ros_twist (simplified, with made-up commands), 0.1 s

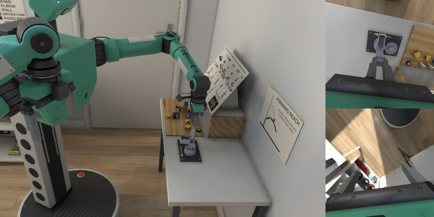R 400 -360 524, 1 -1 -100, 0 100 -1, 110. L 610 271 198, 0 0 -100, -44 90 0, 15. Base. Camera 822 -741 903, -30 79 -53, 92 39 6

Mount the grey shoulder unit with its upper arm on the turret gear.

right_twist: {linear: {x: 0.000, y: 0.000, z: 0.000}, angular: {x: 0.00, y: 0.00, z: 0.00}}
right_gripper: {position: 0.110}
left_twist: {linear: {x: 0.004, y: 0.000, z: -0.005}, angular: {x: 0.00, y: 0.00, z: 0.00}}
left_gripper: {position: 0.000}
cmd_vel: {linear: {x: 0.000, y: 0.000}, angular: {z: 0.00}}
